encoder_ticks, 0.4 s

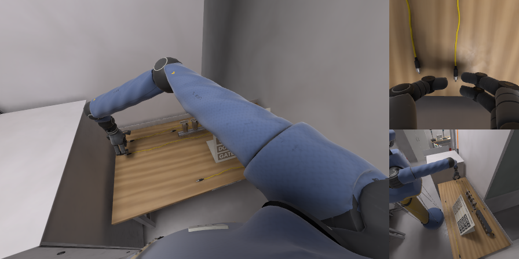R joints 89 -15 -120 64 -63 11 -8, 758 297 66, 0 -1 -100, -100 0 0, 24, tips 0 -24 158, 15 23 160, -15 22 160. Torso joints 884. Base. Head -15 48. Camera 135 -20 848, 64 -17 -75, -26 -97 0
3061,1879,681,2776,1333,2177,1954,24,0,-24,158,15,23,160,-15,22,160,884,0,0,2048,1877,2595

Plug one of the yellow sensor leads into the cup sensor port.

3058,1878,677,2774,1337,2176,1947,24,0,-24,158,15,23,160,-15,23,160,884,0,0,2048,1878,2595
